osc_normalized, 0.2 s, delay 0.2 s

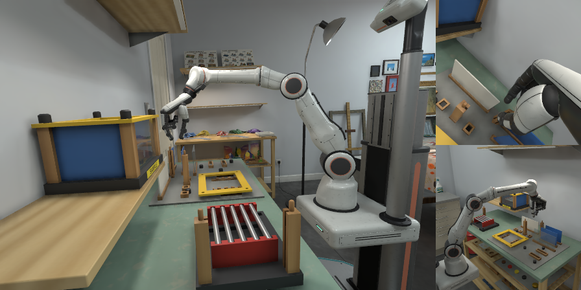R 719 -166 218, -1 1 -100, 98 22 -1, 10, tips 21 44 176, 22 89 178, 9 62 106, -14 57 94, -30 55 85. Base. Camera 599 813 342, -7 -98 -18, -100 8 -5

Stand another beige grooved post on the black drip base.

[0.069, -0.084, -0.079, 0.000, 0.000, 0.000, 0.85, 0.000, 0.000, 0.000, 0.000, 0.000, 0.000, 0.000, 0.000, 0.000, 0.000, 0.000, 0.000, 0.000, 0.000, 0.000, 0.000, 0.000, 0.000]
